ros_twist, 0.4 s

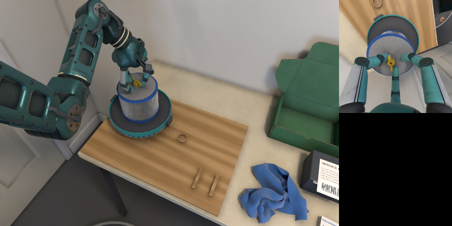R 506 51 215, 0 0 -100, -56 83 0, 33, tips 0 -26 153, 21 12 153, -20 12 152. Base. Camera 51 -294 747, 57 28 -78, 43 -90 -1

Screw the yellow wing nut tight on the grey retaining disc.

twist: {linear: {x: 0.001, y: 0.004, z: 0.000}, angular: {x: -0.01, y: 0.02, z: -0.37}}
gripper: {position: 0.031}
thumb: {thumb_x: 0.000, thumb_y: 0.002, thumb_z: 0.000}
index: {index_x: 0.000, index_y: 0.000, index_z: 0.000}
middle: {middle_x: 0.000, middle_y: 0.000, middle_z: 0.000}
cmd_vel: {linear: {x: 0.000, y: 0.000}, angular: {z: 0.000}}
